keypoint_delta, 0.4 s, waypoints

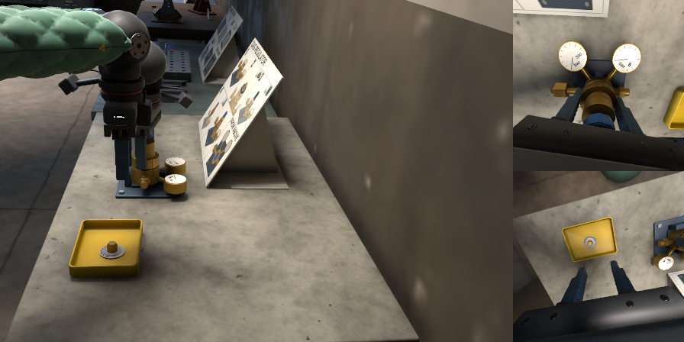R -193 372 785, 0 100 0, -15 0 99, 44. L -207 463 1027, 0 100 0, -5 0 -100, 57. Camera 534, 3 42 91, 100 -8 0

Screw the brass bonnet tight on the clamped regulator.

R500501499499499501500499501 L499499501507501489497500512
